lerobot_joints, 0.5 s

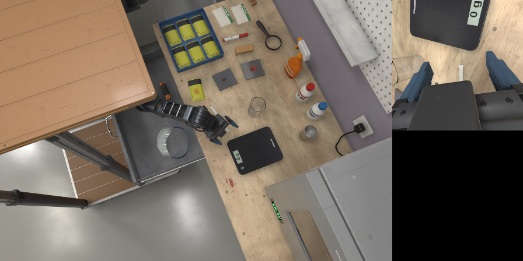R joints 93 0 -40 131 14 -100 26, 617 -326 244, 49 -26 -83, -85 -36 -38, 94. Torso joints 495. Camera 373 -593 1527, 9 25 -96, 93 -36 0
{"j1.pos": 92.7, "j2.pos": 0.3, "j3.pos": -39.9, "j4.pos": 131.0, "j5.pos": 13.5, "j6.pos": -99.8, "j7.pos": 25.5, "grip.pos": 100, "t1.pos": 494.9}

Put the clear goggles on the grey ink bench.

{"j1.pos": 92.8, "j2.pos": -0.9, "j3.pos": -39.3, "j4.pos": 131.0, "j5.pos": 11.0, "j6.pos": -99.1, "j7.pos": 24.1, "grip.pos": 100, "t1.pos": 494.9}
